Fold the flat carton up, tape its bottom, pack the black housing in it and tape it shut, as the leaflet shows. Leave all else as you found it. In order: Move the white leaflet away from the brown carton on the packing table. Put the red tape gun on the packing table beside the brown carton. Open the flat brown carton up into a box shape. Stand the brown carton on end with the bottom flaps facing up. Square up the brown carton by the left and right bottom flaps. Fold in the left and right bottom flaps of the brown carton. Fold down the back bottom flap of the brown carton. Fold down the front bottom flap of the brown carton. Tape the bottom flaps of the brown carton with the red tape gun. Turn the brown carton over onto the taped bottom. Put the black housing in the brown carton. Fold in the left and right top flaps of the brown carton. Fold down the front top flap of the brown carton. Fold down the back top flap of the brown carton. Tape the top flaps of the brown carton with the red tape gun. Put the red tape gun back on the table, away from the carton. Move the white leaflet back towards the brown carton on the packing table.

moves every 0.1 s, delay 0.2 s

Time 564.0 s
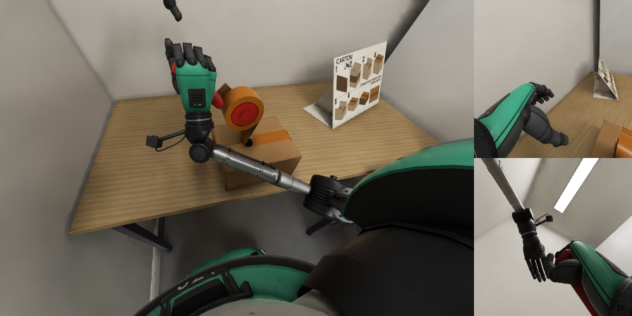C554 R473533344471464589522407470000t538565602i520535574m505534573r491533569l477537554e563592289 L478517365548587514474529408085t515503624i521403625m504403625r488403622l473404606e417521268

R478513494501500498500
R479515495501500497500
R478515494501499497500
R478515494501499497500
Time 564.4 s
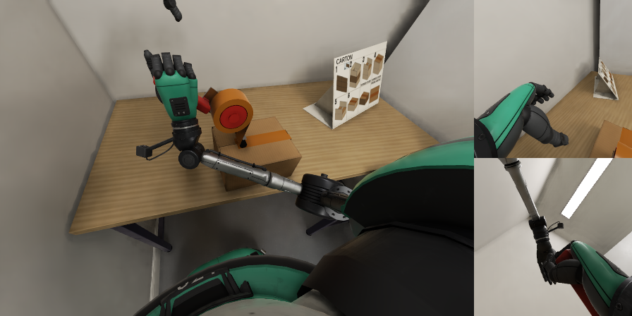C554 R463537341468464588513407467000t538565602i520535574m505534573r491533569l477537554e558592290 L478517365548587514474529408085t515503624i521403625m504403625r488403622l473404606e417521268

R478515493501500498500
R478515494501500498500
R477515494501500497500r500509478e484499501
R477516495500500497500
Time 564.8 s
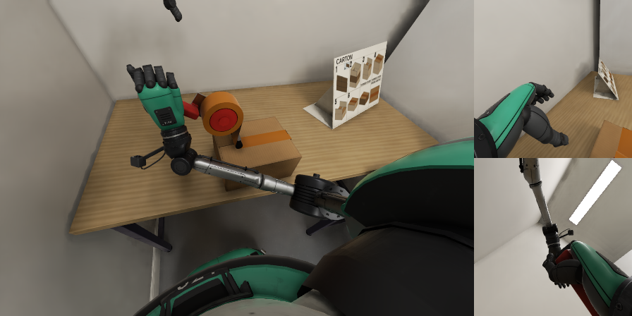C554 R453543337464464586503407463000t538565602i520535574m505534573r491533569l477537554e554592290 L478517365548587514474529408085t515503624i521403625m504403625r488403622l473404606e417521268

R476516495500500497500
R477515495501499498500
R485510496500499500500
R495506499
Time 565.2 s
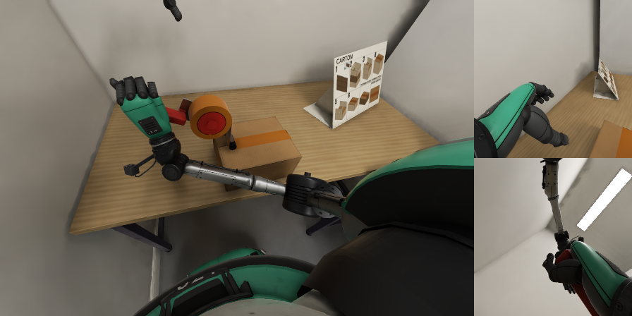C554 R444547335461465585495408461000t538565602i520535574m505534573r491533569l477537554e549591290 L478517365548587514474529408085t515503624i521403625m504403625r488403622l473404606e417521268

hold
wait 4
L501500501
hold
hold
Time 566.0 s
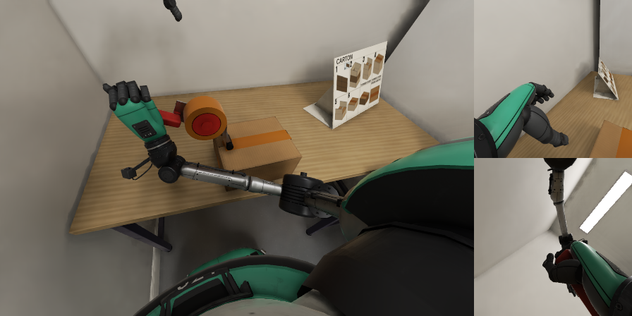C554 R442548334460466585494408460000t538565602i520535574m505534573r491533569l477537554e548591290 L478517365548587514474529408085t515503624i521403625m504403625r488403622l473404606e417521268

hold
R495505499499500502500
R488508497500500501500i501507478m500508480
R484509495500500500500
R484508495500500500500 L499500500
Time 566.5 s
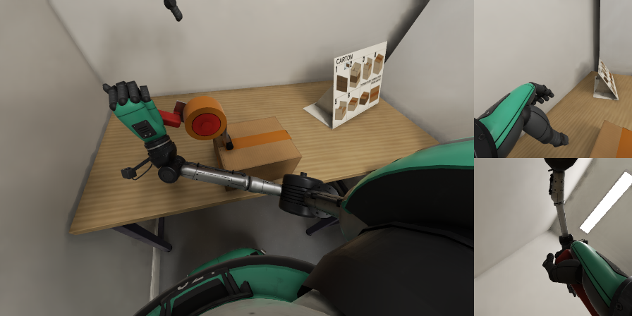C554 R441549334459466585493409460000t538565602i520535574m505534573r491533569l477537554e546591290 L478517365548587514474529408085t515503624i521403625m504403625r488403622l473404606e417521268

R484508495499500500500
R484509495500500500500
R484511495500500499500e485496499
R484513496500500499500
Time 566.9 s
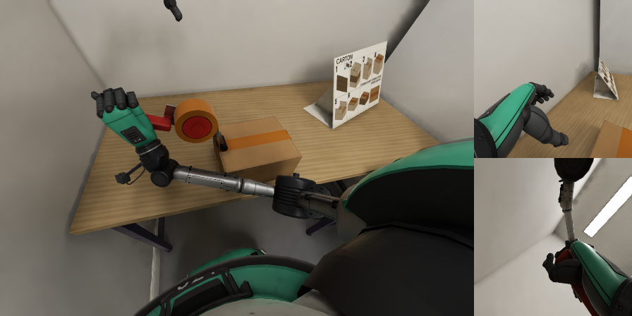C554 R434552332458467585488410459000t538565602i520535574m505534573r491533569l477537554e541590288 L478517365548587514474529408085t515503624i521403625m504403625r488403622l473404606e417521268

R484513496500500499500
R486513496500500499500
R496513498r500510478
R505512500
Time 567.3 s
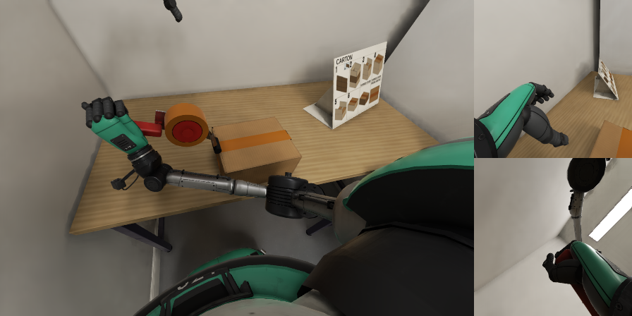C554 R426557330456468584483411457000t538565602i520535574m506533573r491532568l477537554e536589288 L478517365548587514474529408085t515503624i521403625m504403625r488403622l473404606e417521268

R510512502
R510512503
R506513502
R503514501
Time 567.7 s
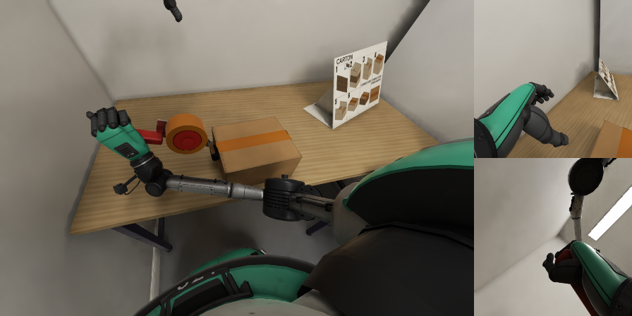C554 R428563329457467584485411458000t538565602i520535574m506533572r491532568l477537554e537590287 L478517365548587514474529408085t515503624i521403625m504403625r488403622l473404606e417521268

R501513501r500511478
R501512501
R501507500
hold
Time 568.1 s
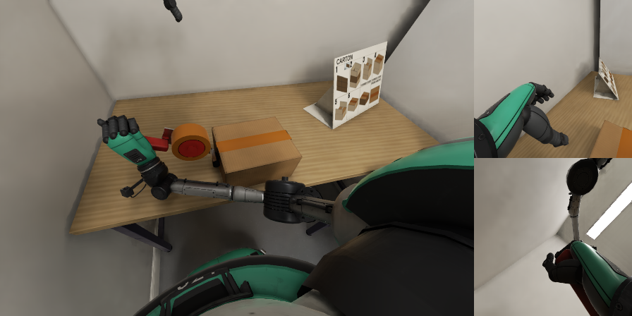C554 R429569330458467584486410458000t538565602i520535574m506533572r491531568l477537554e536591286 L478517365548587514474529408085t515503624i521403625m504403625r488403622l473404606e417521268

R500499500r499511478
hold
R498498500
R488492496500500497500
R478485492500500498500e484494502
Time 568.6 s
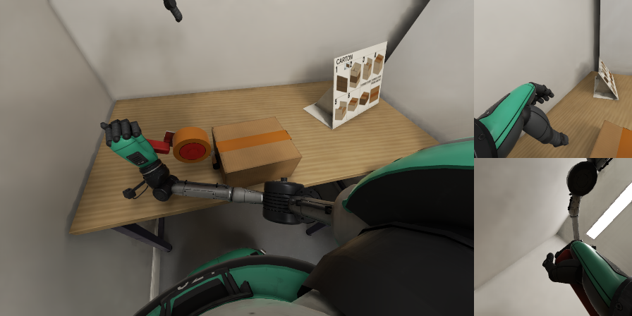C554 R429570330458467584486410458000t538565602i520535574m506533572r491531568l477537554e536591285 L478517365548587514474529408085t515503624i521403625m504403625r488403622l473404606e417521268

R476478492499500499500e482489507
R479474494499499499500e486486512
R484469495499499500500e490484515
R488468496499500500500e492483517
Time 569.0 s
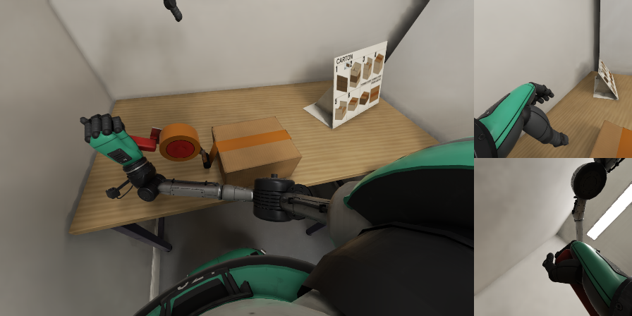C554 R421562327458466584488410458000t538565602i520535574m506533572r491531568l477537554e528586287 L478517365548587514474529408085t515503624i521403625m504403625r488403622l473404606e417521268

R488466497499500500500e491481517
R488468498e491481515
R492479499499500499500e495488510
R497492499
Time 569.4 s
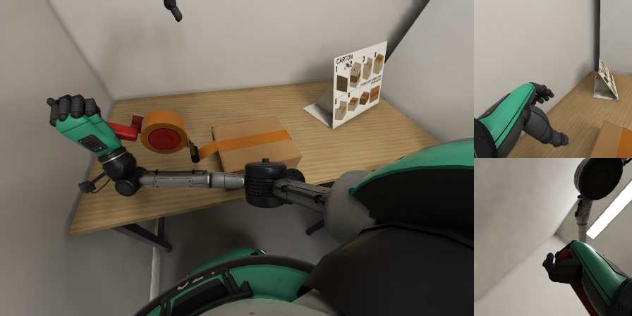C554 R415549326459466585491409459000t538565602i520535574m505533572r491531568l477537554e523578293 L478517365548587514474529408085t515503624i521403625m504403625r488403622l473404606e417521268

hold
R500499500
Rr499511478
hold
R501501501500500497500
